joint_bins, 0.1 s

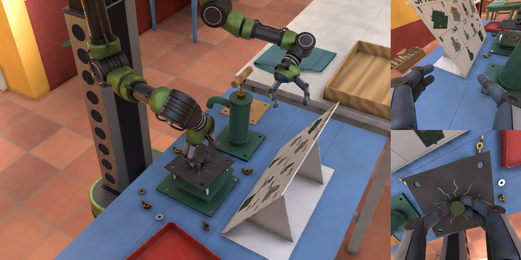R joints 17 1 103 40 -99 99, 474 -268 895, 1 -1 -100, -32 -95 1, 19, tips 0 -17 145, 12 17 146, -12 19 147. L joints 13 16 66 57 -108 -13, 589 125 904, 49 -76 -43, -87 -44 -21, 81, tips 0 49 145, 12 -49 146, -12 -48 147. Torso joints 710. Base. Camera 939 -995 1737, -42 64 -64, 84 54 -1

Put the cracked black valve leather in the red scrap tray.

133 130 126 126 134 135 7 128 128 128 128 128 128 128 128 128 128 128 128 128 128 128 164 128 128 128 128 128 128 128 128 128 128 128 128 128
